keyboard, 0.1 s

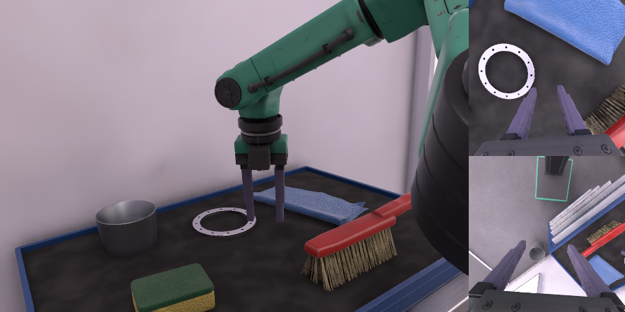R 421 43 412, 0 100 0, -98 0 20, 80. L 38 272 596, 2 100 9, 98 0 -20, 39. Camera 1273, -2 27 96, 100 6 0

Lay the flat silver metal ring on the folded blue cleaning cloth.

-
